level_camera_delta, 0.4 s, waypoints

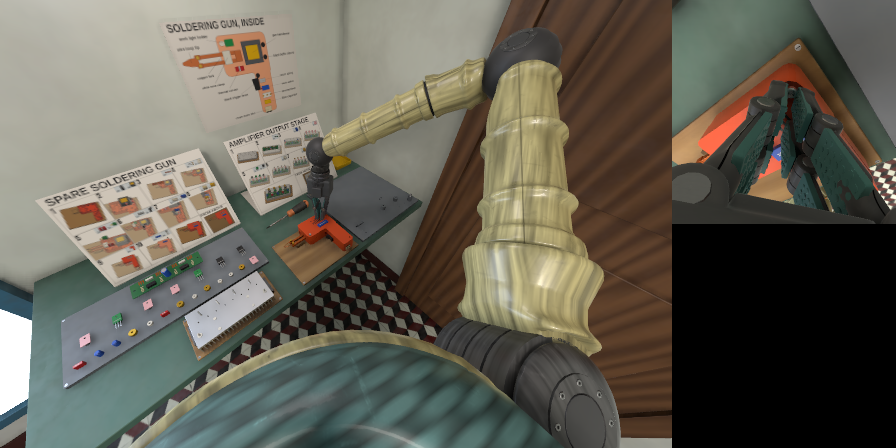R -57 582 604, -3 99 -13, 97 0 -23, 8. Base. Head -27 47. Camera 1454, 0 73 68, 100 0 0

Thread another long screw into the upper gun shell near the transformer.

R490503507499597500492 E501500
